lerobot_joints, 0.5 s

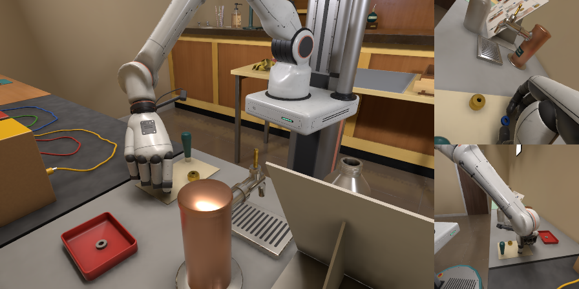R joints 5 40 98 41 53 -130, 645 85 2, 0 0 -100, 34 94 0, 15, tips 24 40 154, 25 92 156, 9 62 105, -14 57 94, -30 56 85. Torso joints 530. Base. Camera 888 642 415, -54 -71 -45, -79 61 -2
{"j1.pos": 4.9, "j2.pos": 40.3, "j3.pos": 98.1, "j4.pos": 40.8, "j5.pos": 52.9, "j6.pos": -130.0, "grip.pos": 11, "thumb_x.pos": 23.9, "thumb_y.pos": 40.2, "thumb_z.pos": 154.1, "index_x.pos": 24.8, "index_y.pos": 92.3, "index_z.pos": 156.0, "middle_x.pos": 9.1, "middle_y.pos": 61.6, "middle_z.pos": 104.9, "ring_x.pos": -13.9, "ring_y.pos": 57.1, "ring_z.pos": 93.8, "little_x.pos": -30.2, "little_y.pos": 55.5, "little_z.pos": 84.8, "t1.pos": 530.0, "forward.pos": 0.0, "left.pos": 0.0, "turn_left.pos": 0.0}

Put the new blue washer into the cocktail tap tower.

{"j1.pos": 4.9, "j2.pos": 40.4, "j3.pos": 98.2, "j4.pos": 40.7, "j5.pos": 52.7, "j6.pos": -129.9, "grip.pos": 4, "thumb_x.pos": 23.9, "thumb_y.pos": 46.7, "thumb_z.pos": 154.9, "index_x.pos": 24.7, "index_y.pos": 85.7, "index_z.pos": 156.6, "middle_x.pos": 9.1, "middle_y.pos": 62.0, "middle_z.pos": 104.5, "ring_x.pos": -13.9, "ring_y.pos": 57.1, "ring_z.pos": 93.8, "little_x.pos": -29.9, "little_y.pos": 55.6, "little_z.pos": 85.0, "t1.pos": 529.9, "forward.pos": -0.1, "left.pos": -0.1, "turn_left.pos": 0.0}
